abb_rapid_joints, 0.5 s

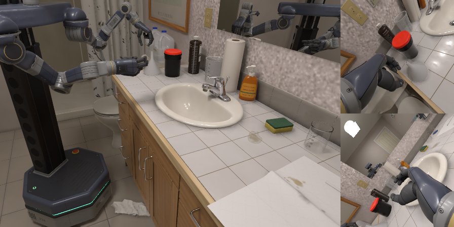R joints -76 46 75 109 31 -68 25, 499 100 1019, 9 100 0, 100 -9 0, 34, tips 15 22 125, 24 71 125, 6 72 125, -10 40 66, -22 39 59. L joints 102 70 -45 102 71 -99 4, 326 538 982, 0 0 -100, -94 -34 0, 29, tips 15 -25 124, 23 -69 125, 6 -69 125, -10 -40 66, -21 -39 59. Torso joints 465. Camera 967 -859 1324, -27 83 -49, 94 33 3
T_ROB_R: MoveAbsJ [-76.0,46.1,75.2,108.8,30.6,-67.6,25.3], vmax, fine, tool0;
T_ROB_R: g_MoveTo 34.1;
T_ROB_R: Set_thumb [14.6,22.1,124.6];
T_ROB_R: Set_index [23.5,70.9,125.3];
T_ROB_R: Set_middle [6.0,71.7,125.4];
T_ROB_R: Set_ring [-9.7,40.0,66.1];
T_ROB_R: Set_little [-21.7,39.0,59.3];
T_ROB_L: MoveAbsJ [101.7,70.4,-45.3,102.3,70.8,-98.9,4.1], vmax, fine, tool0;
T_ROB_L: g_MoveTo 29.3;
T_ROB_L: Set_thumb [14.5,-24.5,124.3];
T_ROB_L: Set_index [23.3,-68.7,125.1];
T_ROB_L: Set_middle [6.0,-69.0,125.3];
T_ROB_L: Set_ring [-9.7,-40.0,66.3];
T_ROB_L: Set_little [-20.9,-39.0,59.5];
Set_torso [464.7];

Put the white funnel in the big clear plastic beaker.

T_ROB_R: MoveAbsJ [-76.0,46.0,75.3,108.7,30.7,-67.6,25.2], vmax, fine, tool0;
T_ROB_R: g_MoveTo 34.4;
T_ROB_R: Set_thumb [14.7,22.0,124.6];
T_ROB_R: Set_index [23.4,71.0,125.3];
T_ROB_R: Set_middle [6.0,71.8,125.4];
T_ROB_R: Set_ring [-9.8,40.1,66.2];
T_ROB_R: Set_little [-21.3,39.0,59.8];
T_ROB_L: MoveAbsJ [96.0,70.7,-49.0,100.8,66.8,-95.5,8.3], vmax, fine, tool0;
T_ROB_L: g_MoveTo 29.6;
T_ROB_L: Set_thumb [14.7,-24.3,124.3];
T_ROB_L: Set_index [23.3,-68.8,125.1];
T_ROB_L: Set_middle [5.9,-69.2,125.4];
T_ROB_L: Set_ring [-9.7,-40.1,66.4];
T_ROB_L: Set_little [-21.4,-39.0,58.8];
